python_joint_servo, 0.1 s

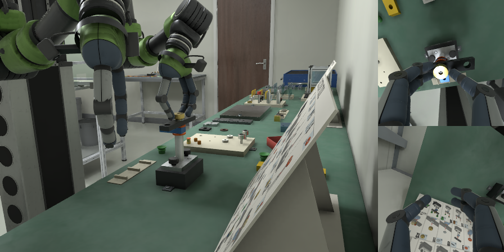R joints 11 -5 121 -29 -87 -137, 443 -348 212, 0 0 -100, -50 87 0, 38, tips 0 -28 145, 12 27 147, -12 27 147. L joints -29 1 109 38 -100 109, 392 -18 176, 1 4 -100, -33 -94 -4, 31, tips 0 25 144, 12 -23 146, -12 -23 146. Torso joints 816. Base. Camera 711 -693 313, -39 89 -23, 92 39 -3
right.servo_j([0.200, -0.083, 2.106, -0.502, -1.520, -2.398])
right.gripper.move(0.038)
right.move_thumb(0.000, -0.028, 0.145)
right.move_index(0.012, 0.027, 0.147)
right.move_middle(-0.012, 0.027, 0.147)
left.servo_j([-0.498, 0.011, 1.902, 0.660, -1.747, 1.908])
left.gripper.move(0.031)
left.move_thumb(0.000, 0.025, 0.144)
left.move_index(0.012, -0.023, 0.146)
left.move_middle(-0.012, -0.023, 0.146)
torso.move(0.816)
base.move(0.000, 0.000, 0.000)

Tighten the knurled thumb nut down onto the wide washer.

right.move_thumb(0.000, -0.028, 0.146)
right.move_index(0.012, 0.027, 0.146)
left.servo_j([-0.554, -0.084, 2.004, 0.405, -1.391, 2.494])
left.gripper.move(0.035)
left.move_thumb(0.000, 0.026, 0.145)
left.move_index(0.012, -0.025, 0.146)
left.move_middle(-0.012, -0.025, 0.146)
